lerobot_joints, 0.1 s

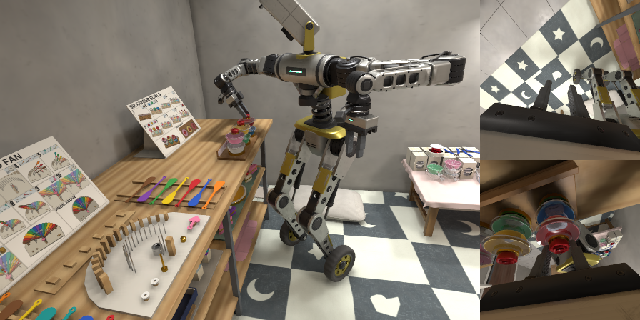R joints 114 101 -123 133 -66 90 -96, 194 -284 131, -34 43 -83, -78 -62 0, 37. L joints 76 105 -74 128 -85 90 15, 265 419 166, 0 0 -100, -15 -99 0, 32. Torso joints 380. Base. Camera 979 923 552, -46 -78 -43, -83 55 -9
{"right_j1.pos": 114.3, "right_j2.pos": 101.4, "right_j3.pos": -123.2, "right_j4.pos": 133.4, "right_j5.pos": -66.3, "right_j6.pos": 89.7, "right_j7.pos": -95.8, "right_grip.pos": 33, "left_j1.pos": 76.0, "left_j2.pos": 105.3, "left_j3.pos": -73.6, "left_j4.pos": 127.9, "left_j5.pos": -85.2, "left_j6.pos": 90.1, "left_j7.pos": 14.5, "left_grip.pos": 29, "t1.pos": 379.7, "forward.pos": 0.0, "left.pos": 0.0, "turn_left.pos": 0.0}

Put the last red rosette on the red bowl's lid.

{"right_j1.pos": 114.3, "right_j2.pos": 101.4, "right_j3.pos": -123.2, "right_j4.pos": 133.4, "right_j5.pos": -66.3, "right_j6.pos": 89.6, "right_j7.pos": -95.9, "right_grip.pos": 46, "left_j1.pos": 76.0, "left_j2.pos": 105.3, "left_j3.pos": -73.6, "left_j4.pos": 127.9, "left_j5.pos": -85.2, "left_j6.pos": 90.1, "left_j7.pos": 14.6, "left_grip.pos": 29, "t1.pos": 379.7, "forward.pos": 0.0, "left.pos": 0.0, "turn_left.pos": 0.0}
